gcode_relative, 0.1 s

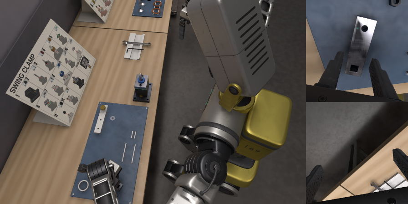R 309 -361 234, 0 0 -100, 25 97 0, 110. L 329 349 39, 0 0 -100, -8 -100 0, 42. Base. Camera 108 393 898, 24 -44 -87, -90 -44 -2

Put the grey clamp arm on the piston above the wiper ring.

T2 G91 G1 X0.0 Y0.0 Z-6.4
